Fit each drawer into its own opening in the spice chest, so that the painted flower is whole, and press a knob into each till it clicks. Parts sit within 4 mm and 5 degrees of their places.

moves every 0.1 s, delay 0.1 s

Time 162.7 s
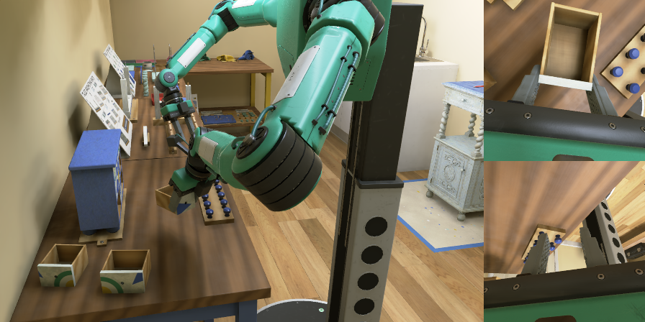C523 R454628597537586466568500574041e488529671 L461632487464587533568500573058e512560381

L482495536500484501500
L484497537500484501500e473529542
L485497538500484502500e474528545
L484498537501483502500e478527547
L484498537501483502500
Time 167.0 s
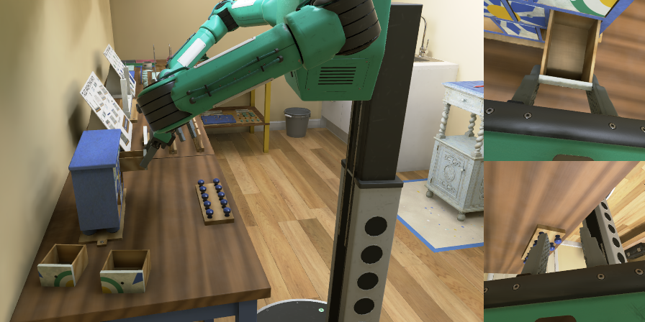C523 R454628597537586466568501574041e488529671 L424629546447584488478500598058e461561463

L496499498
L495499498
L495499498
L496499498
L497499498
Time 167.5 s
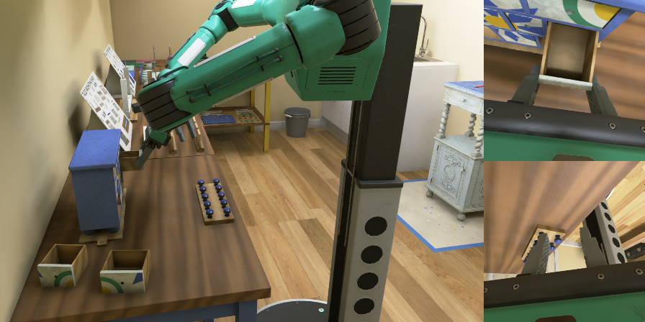C523 R454629597537586466568501574041e488529671 L420629546447584488478500598058e461560462

L497499498
L496499498
L496499498
L496499498
L496499498
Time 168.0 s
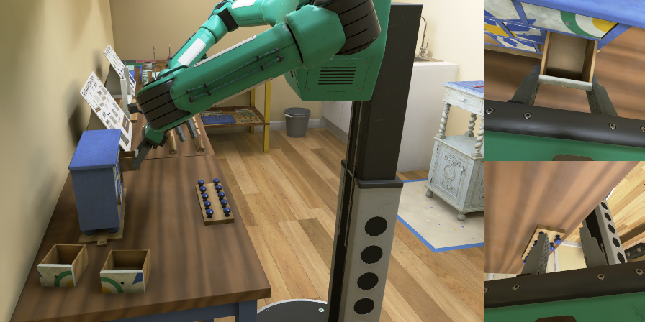C523 R454629597537586466568501574041e488529671 L418629545447584488478500598058e461560462

L496499497
L496499497
L496499497
L496498498
L496498498
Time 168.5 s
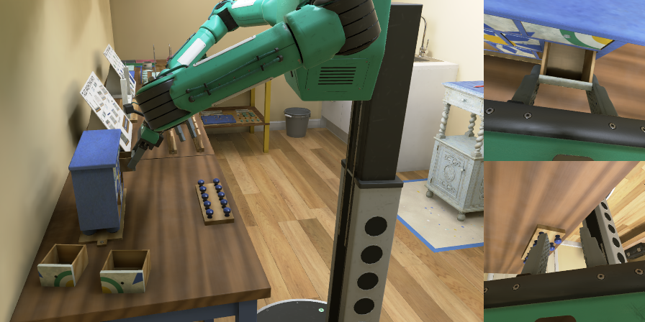C523 R454628597537586466568501574041e488529671 L415629544447584488478500598058e461560462

L496499498
L496499498
L496498498
L497498498
L498499498
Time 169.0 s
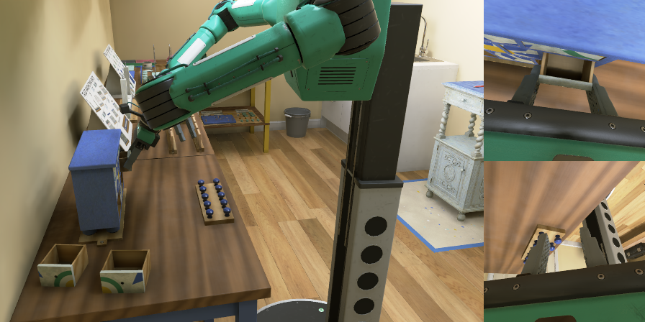C523 R454628597537586466568501574041e488529671 L412629544447584488478500598058e460559462

L499499498
hold
hold
hold
L501499499500500500514
L501499499500500500508
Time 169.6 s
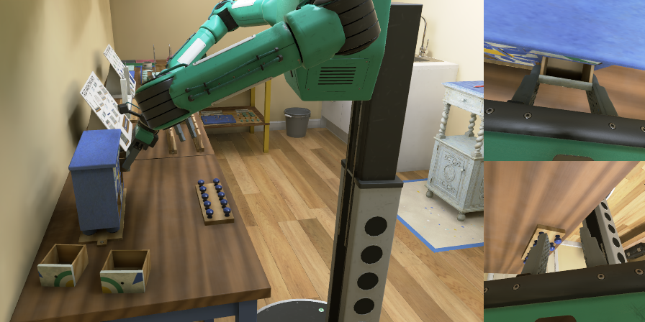C523 R454628597537586466568501574041e488529671 L411629544447584488478500598058e460559462

hold
hold
L503499500
L505499501
L509499502
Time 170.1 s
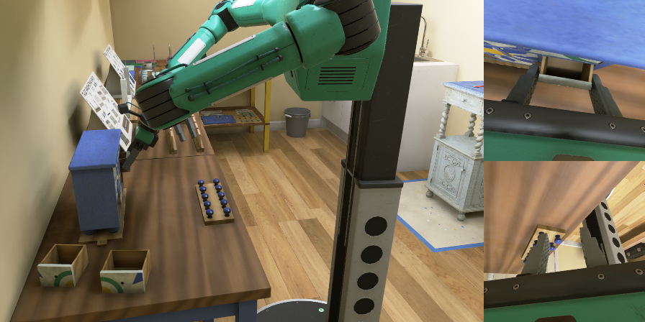C523 R454628597537586466568501574041e488529671 L412629544447584488478500598066e460559462

L513499502
L514499502
L513499501
L509500500
hold
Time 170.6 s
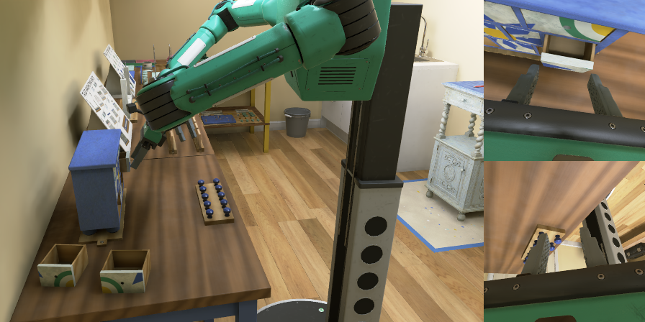C523 R454628597537586466568501574041e488529671 L418629545447584488478500598066e461560462

L502499500
L501499500500500500464
hold
hold
hold
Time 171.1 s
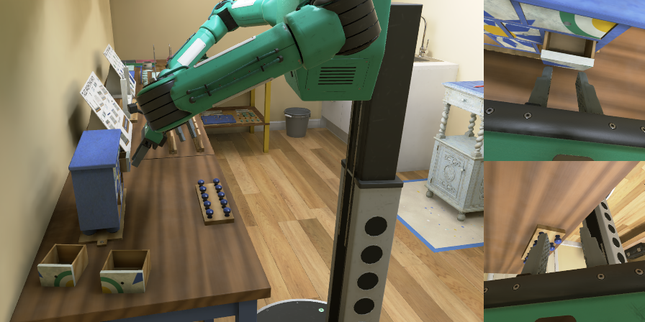C523 R454629597537586466568501574041e488529671 L418629545447584488478500598030e461560462

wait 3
L500499498
L498499498
L497499498
L496499498
L496499497
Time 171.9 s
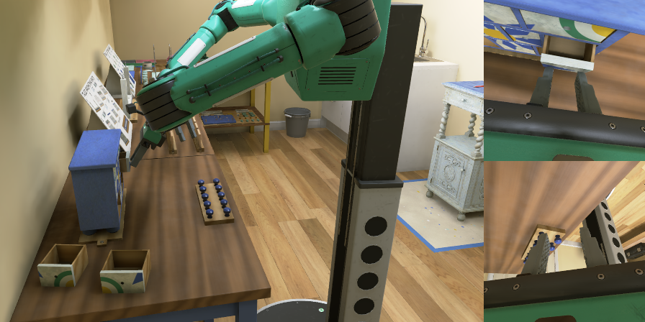C523 R454628597537586466568501574041e488529671 L417630545447584488479500598030e461560462

L496499497
L496499498
L496499498
L496499498
L496499498
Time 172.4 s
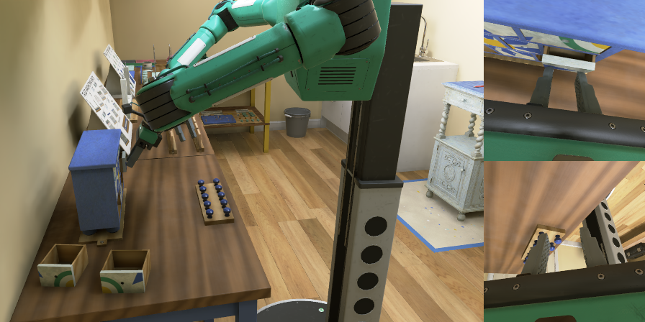C523 R454628597537586466568501574041e488529671 L414630544447584488478500598030e461560462

L496499498
L496498498
L496498498
L496499498
L496500497
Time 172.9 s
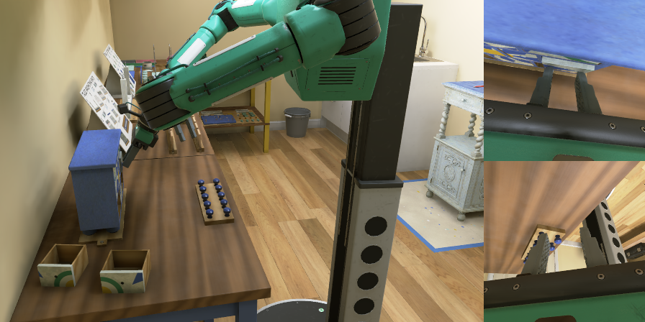C523 R454628597537586466568501574041e488529671 L411629544447584488478500598030e460559462

L496499497
L497499498
L498499499
L501499499
hold
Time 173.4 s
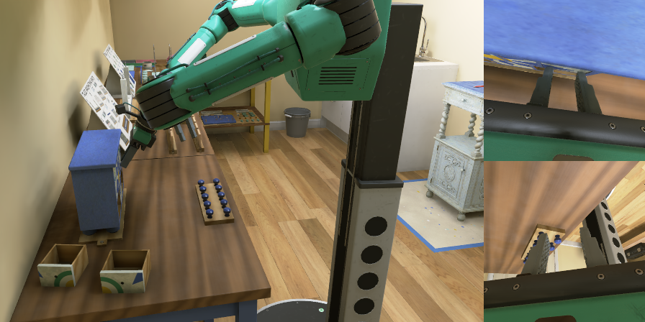C523 R454628597537586466568501574041e488529671 L410630544447584488479500598030e460559462

hold
hold
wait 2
L503499499
L506499500
L510500501
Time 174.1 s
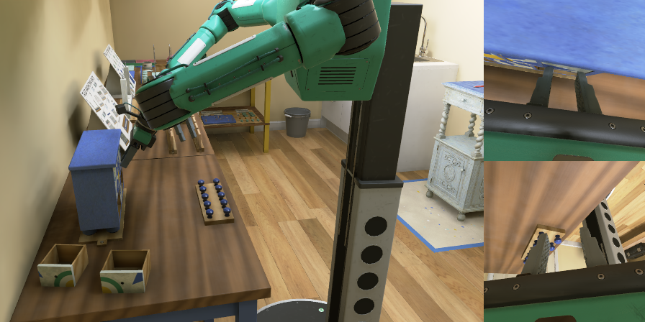C523 R454628597537586466568501574041e488529671 L410630543447584488478500598030e460559462

L514499502
L517499502
L519499500500501500503
L521499495500504500500
L521499489500506500504
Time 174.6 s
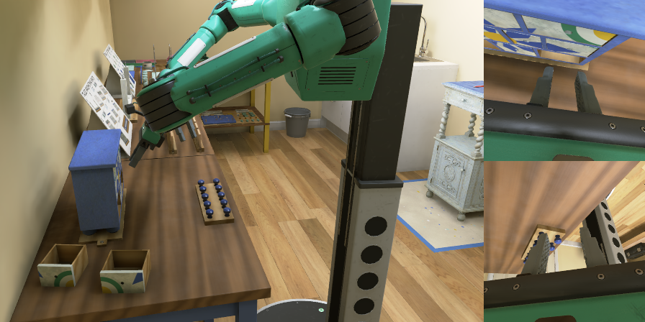C523 R454628597537586466568501574041e488529671 L417630544446584488479500598033e461561461

L520499483500508500500
L519498477500510499505
L517499470500513499500
L516499465500515499506e504487455
L514499462499516499500e506484453
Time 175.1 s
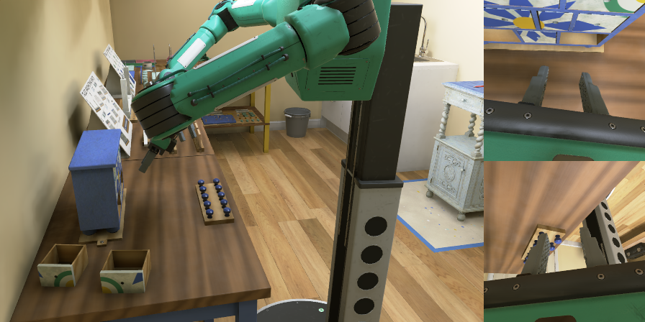C523 R454628597537586466568501574041e488529671 L427629534446584498496500600042e462559445

L514499462499517499506e509484452
L515499462500517499500e512483452
L516498462500516499506e515481453
L516498462500516499500e517481455
L515499461500517499506e519479456
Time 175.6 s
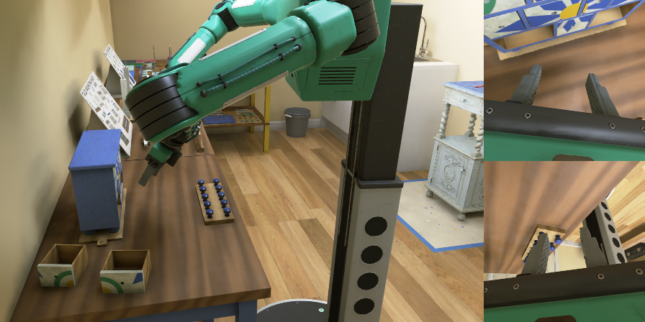C523 R454628597537586466568501574041e488529671 L435629514449585514527501596060e467550419

L515499460500517499500e522478457
L515498459500517499506e525476459
L515498460500517499500e525475463
L515498461500516499507e529479465
L514499462500516499500e533486466
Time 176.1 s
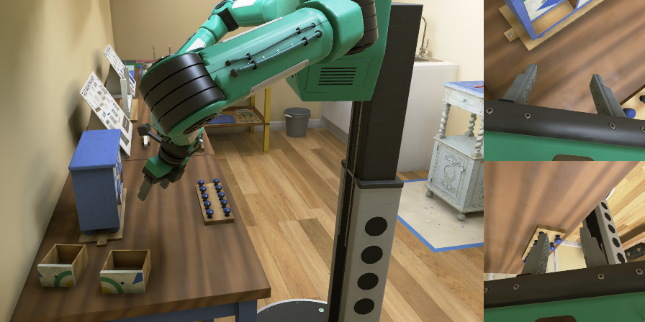C523 R454628597537586466568501574041e489529671 L442628492457585529556501583072e480538396

L511500463500517499506e534489470
L508502463500517499500e530488475
L504502463500517500506e524483481
L501504464500517500500e517482486
L499503465501517500506e510481492
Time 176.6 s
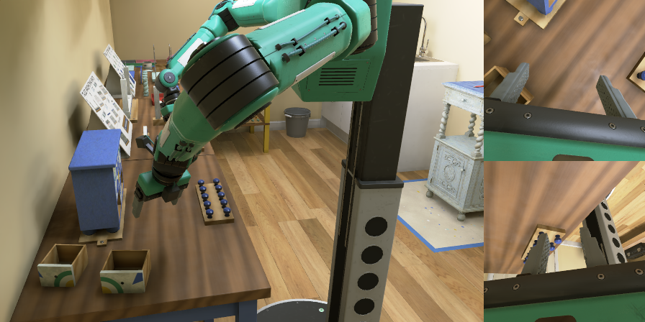C523 R454628597537586466568500574041e488529671 L447629472469586540579500561091e497530380

L498504468501515500500e503480496
L496503470501514501500e504488497
L496504471500514501506e514506493
L496505469501515501500e522519490
L496506468502516500504e518522493
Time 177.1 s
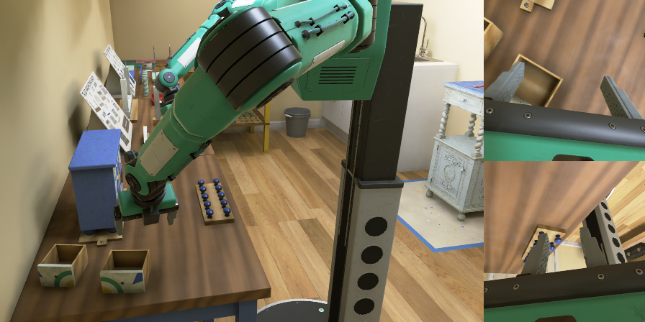C523 R454628597537586466568501574041e488529671 L444631455481585549593500537103e504524375

L492506470502515501500
L490507474501514501500
L490509477501512501500
L490508481501509501500
L492508486501507500500
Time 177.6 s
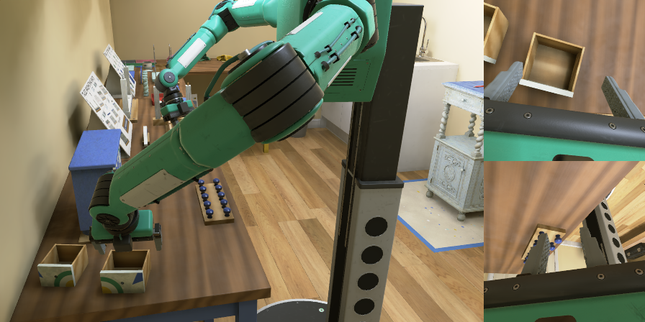C523 R454628597537586466568501574041e489529671 L440635440493584554599500513107e509533374

L494507490500505500500
L495505494
L497503497500501500500
hold
L501499500
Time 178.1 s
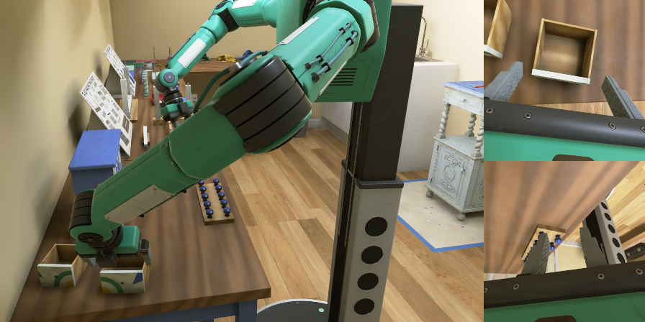C523 R454628597537586466568500574041e489529671 L436639434498583556600500503107e506537376

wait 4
L501499501
hold
L501499501
hold
hold
L501501501
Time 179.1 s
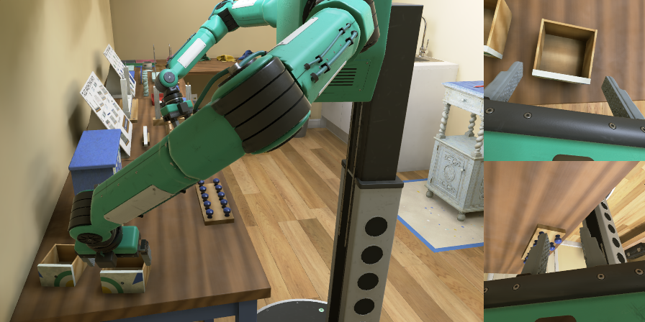C523 R454628597537586466568500574041e489529671 L436639434498583556600500503107e506537376

L501504502
L501508503
L501511503
L501513503
L501514503500501501500
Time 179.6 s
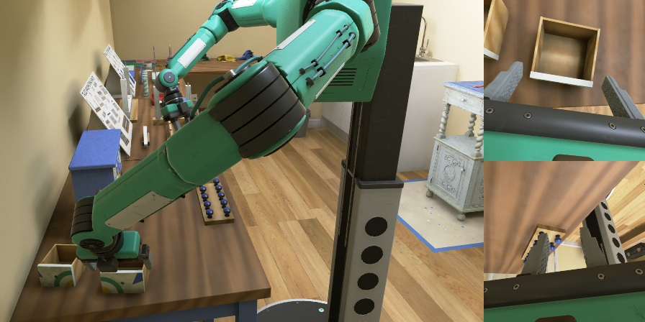C523 R454628597537586466568501574041e489529671 L436643435498583556600500503107e505539377

L500515503
L500514503
L500511503
L501509502
L501506501
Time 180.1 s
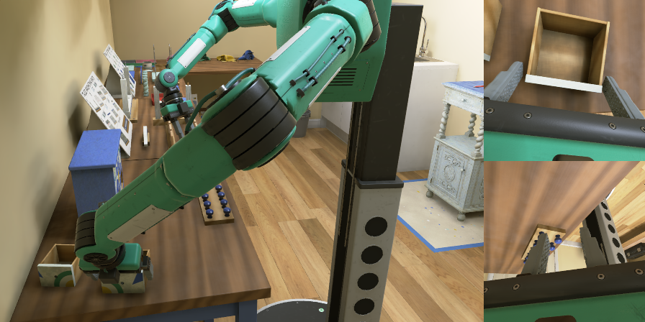C523 R454628597537586466568500574041e489529671 L435651437498583556600500502107e502544380

L501504500
hold
hold
hold
L501499500500500500473
hold
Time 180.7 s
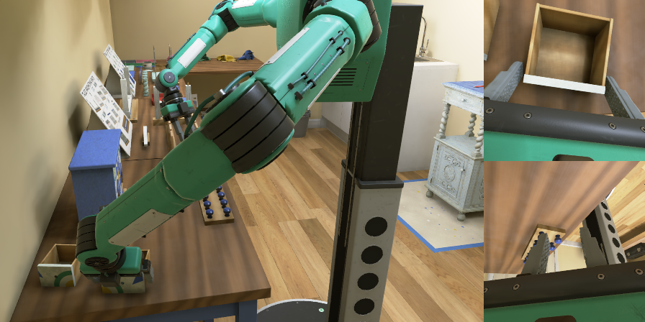C523 R454628597537586466568501574041e489529671 L435653437498583556600500502107e502546380

hold
hold
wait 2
L501497501
L501494501
L502491502500499500500e499492499
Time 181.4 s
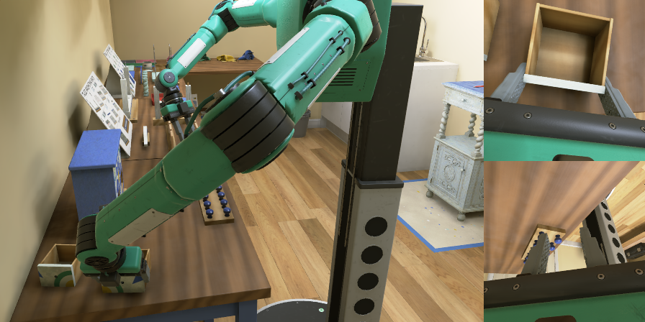C523 R454628597537586466568500574041e489529671 L435652437498583556600500502090e502546380

L504488503500498500500
L505485506500496500500
L507485510499493500500
L509484514499491500500
L512485517499489499500
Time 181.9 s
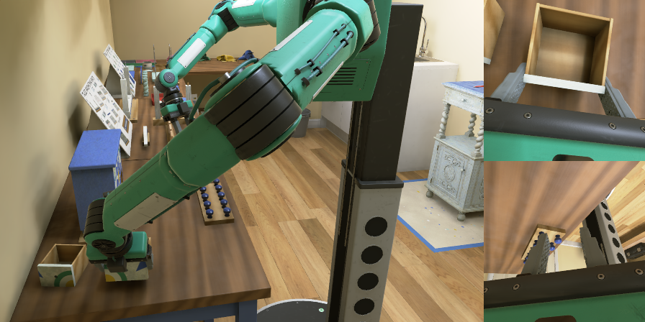C523 R454628597537586466568500574041e488529671 L438646441494584555599500511090e504540378

L514486522499486499500
L515487525498484500500
L514489524499485500500e490481502
L512491522499487499500e491488503
L511493521499487498500e497499502
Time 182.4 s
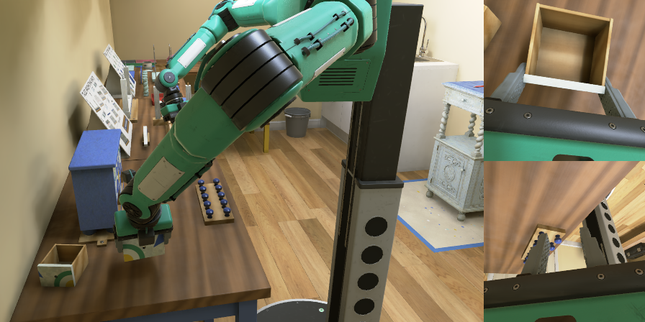C523 R454629597537586466568500574041e488529671 L444640452481585549593500536090e503530376

L510494522500486499500e506513499
L509496522500485500500e513525497
L508497523499484500500
L505497525499483500500
L503499526500483501500
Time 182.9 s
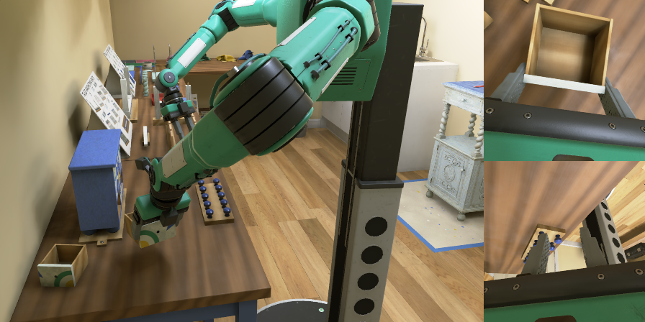C523 R454628597537586466568501574041e488529671 L449637464470586541580500560090e507537376

L501500526500482501500
L500500526501482500500
L500500525501483500500
L501500525500483501500e488527519
L501500525500482501500e485527523
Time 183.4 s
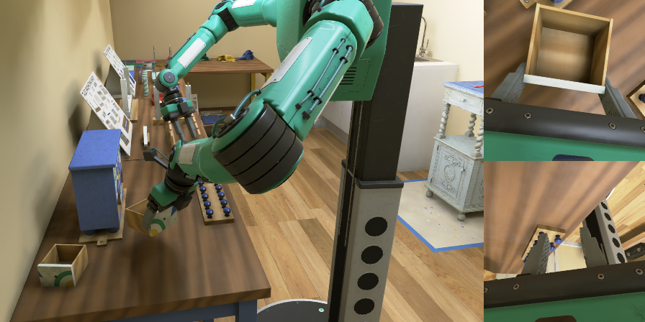C523 R454628597537586466568501574041e488529671 L449638478458586529556500583090e505554382

L499500525500483501500
L498500525500483501500
L497501524500483501500e478519529
L497502522500483501500e456493532
L494502520500484501500e449483535
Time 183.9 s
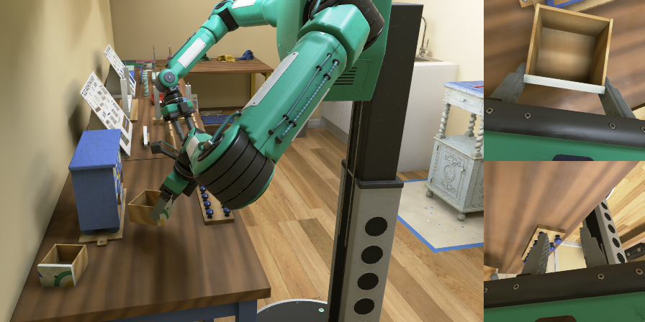C523 R454628597537586466568501574041e488529671 L448639492450585514526500596090e497568395

L492503519500483501500e461493537
L492504520500483501500e476509536
L493503519500484502500e486516534
L493502516500485502500
L491501514500487502500
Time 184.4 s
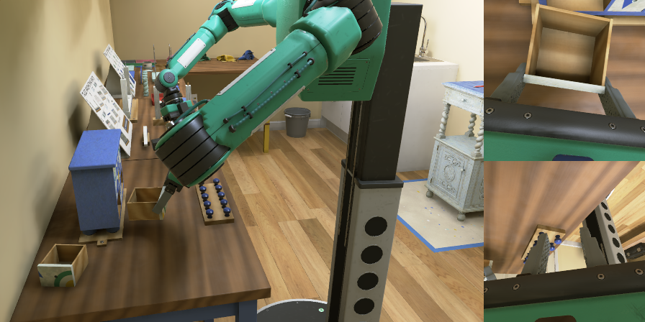C523 R454628597537586466568501574041e488529671 L443641503446584497495501600090e480567414

L492502511500490501500
L492502508500492501500
L493501504500495501500
L494500501500497501500
L496499499
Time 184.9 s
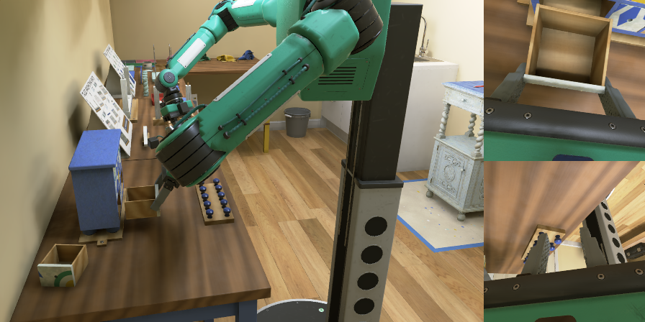C523 R454629597537586466568501574041e488529671 L438642508445583488480501598090e477573424

L498499499
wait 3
L501499499
hold
L501499498
hold
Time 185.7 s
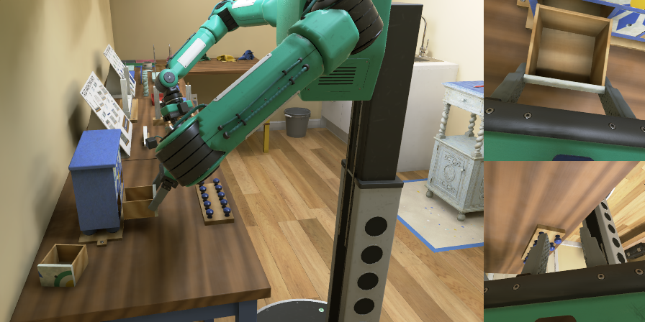C523 R454628597537586466568501574041e488529671 L437642508445583488479501598090e477573425

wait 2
L501499498
L499498497
L498498497501501500500
L498498498
L498499498
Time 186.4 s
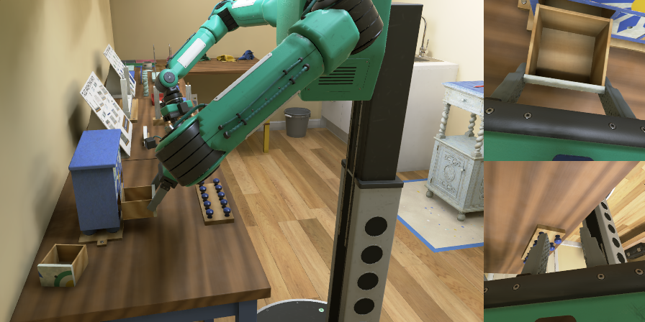C523 R454628597537586466568501574041e488529671 L436642507445583488480500598090e477572424

L497499498
L496498498
L495498498
L496499498
L496499498
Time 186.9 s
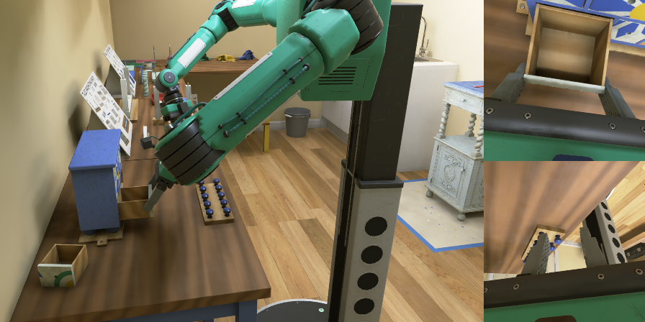C523 R454628597537586466568501574041e488529671 L434642506445583489480500598090e477572424

L496499498
L496499498
L496499499
L496499498
L496499498
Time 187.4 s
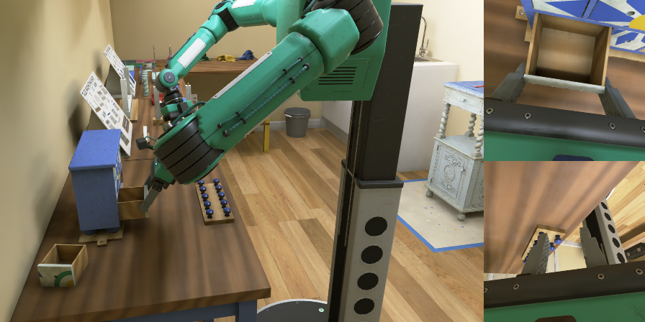C523 R454628597537586466568501574041e488529671 L431642506445583489480500598090e476571424

L496499498
L496499498
L496499498
L496499498e496496501
L496499498
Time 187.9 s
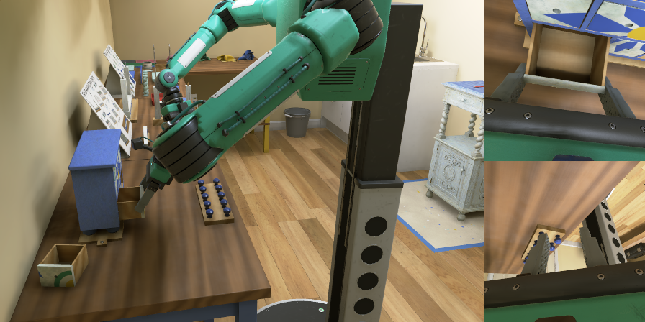C523 R454628597537586466568501574041e488529671 L428642505445583489480500598090e476570424

L496499498
L496499498
L496499498
L496499498
L496499498
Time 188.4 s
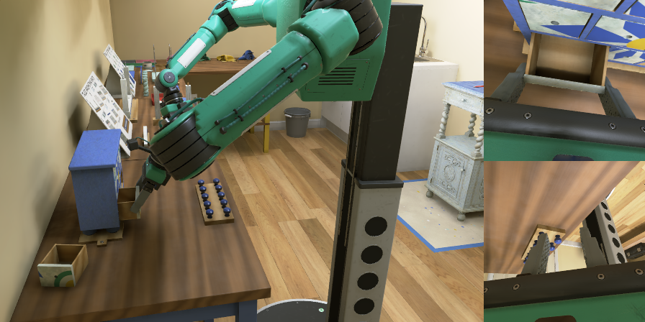C523 R454628597537586466568501574041e488529671 L426642505445583489480500598090e475569424

L496499498500500501500
L496499498
L496499498
L496499498
L496499498
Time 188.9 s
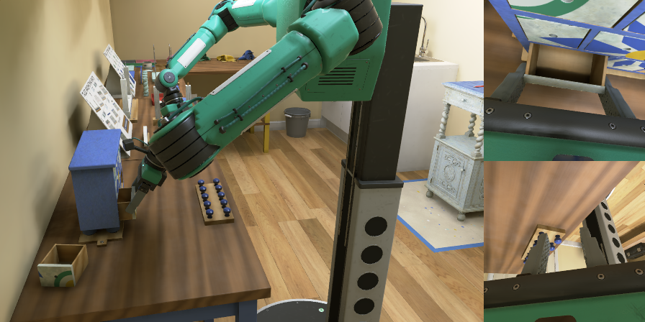C523 R454628597537586466568501574041e488529671 L423642504445583489480500598090e475569424

L496499498
L496499498
L497499498
L498499499
L499499499
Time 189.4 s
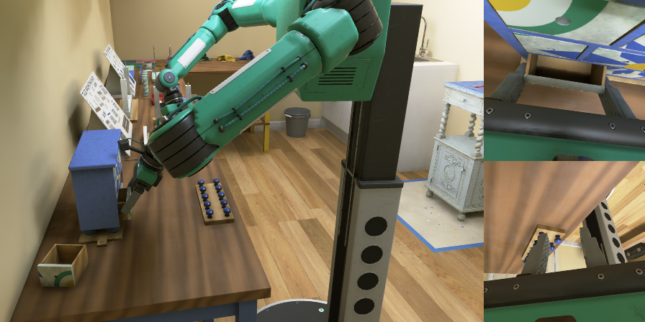C523 R454629597537586466568501574041e488529671 L420642503445583489480500598090e474568424

hold
hold
L501499499500500500514
L501499499500500500508
hold
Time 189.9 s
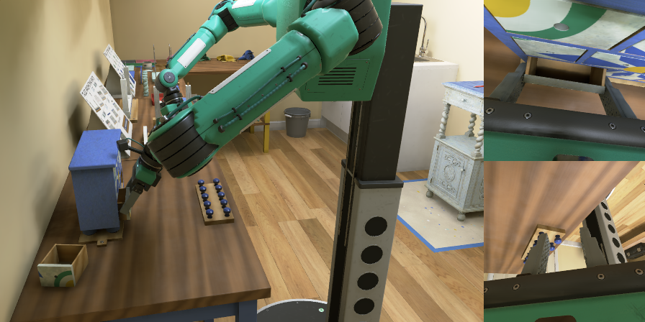C523 R454628597537586466568501574041e488529671 L419642503445583489480500598102e474568424

L504499500
L508499501
L513499502
L516499503
L515499503
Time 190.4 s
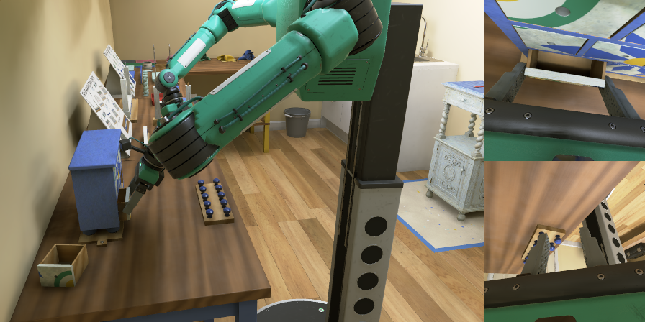C523 R454629597537586466568501574041e488529671 L422642504445583489480500598098e475569424

L511498502
L507498500
hold
L501500499
L501500499500500500464
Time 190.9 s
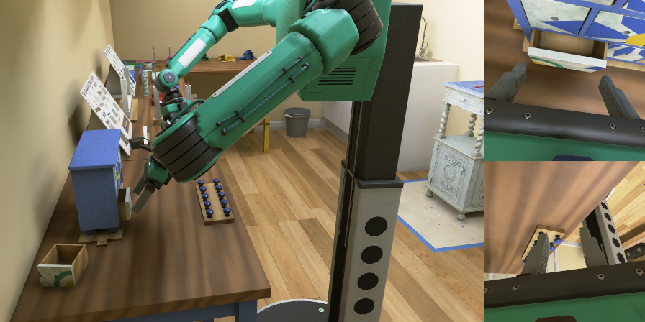C523 R454628597537586466568501574041e488529671 L427641505445583489480500598098e476570424

hold
L501499499
Le497497502
hold
hold
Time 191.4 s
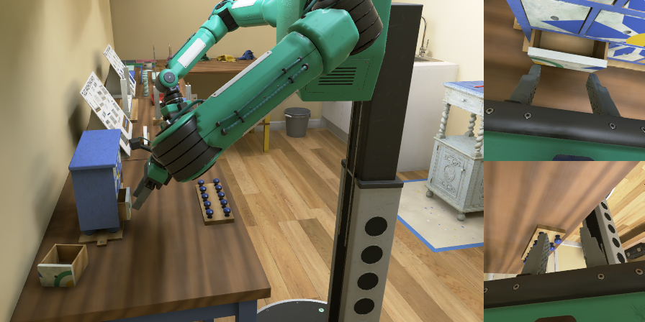C523 R454628597537586466568501574041e488529671 L427642505445583489480500598062e475570424

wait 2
L500499499
L498499498
L496499498
L496500498
L496500499
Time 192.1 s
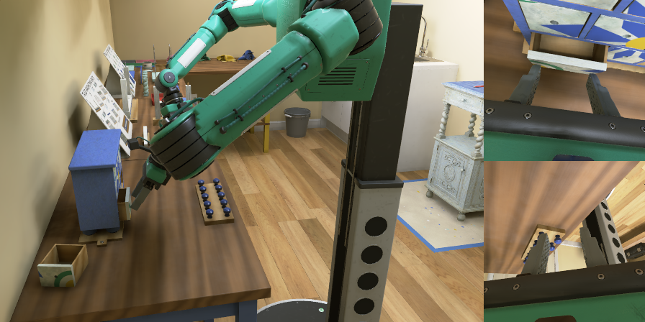C523 R454628597537586466568501574041e488529671 L426642505445583489480500598062e475569424

L496499498
L496498498
L496499498
L496500498
L496499498
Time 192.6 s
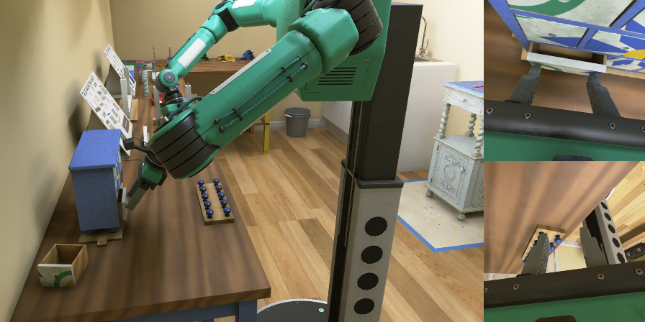C523 R454628597537586466568501574041e488529671 L423642504445583489480500598062e474569424

L496499498
L496499499
L497499499
L497499498
L496499498
